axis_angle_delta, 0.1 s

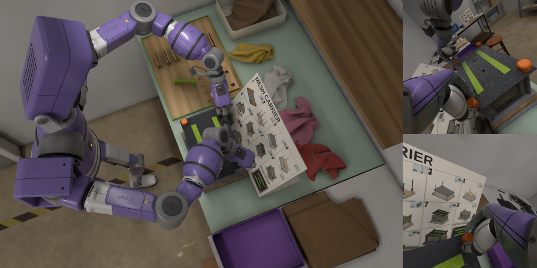R 577 -76 187, 0 1 -100, 88 -47 -1, 21, tips 15 28 125, 24 63 126, 6 64 126, -10 40 66. L 508 154 187, 1 -1 -100, -23 97 -1, 21, tips 15 -28 125, 24 -64 126, 6 -64 126, -10 -41 66. Base. Camera 454 -413 1414, -2 35 -94, 100 -8 -5

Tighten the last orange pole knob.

right position: 0.0 0.0 0.0; rotation: 0.00 0.01 -1.00 2.3; gripper: 0.5; thumb: 0.0 0.5 -0.1; index: 0.0 -0.3 0.0; middle: 0.0 -0.2 0.0; ring: 0.0 0.0 0.0
left position: 0.0 0.0 -0.1; rotation: 0.09 0.17 -0.98 2.5; gripper: 1.7; thumb: 0.1 -0.5 -0.2; index: -0.1 0.3 -0.1; middle: 0.0 0.4 0.0; ring: 0.0 0.0 0.0
base: 0.0 0.0 0.0
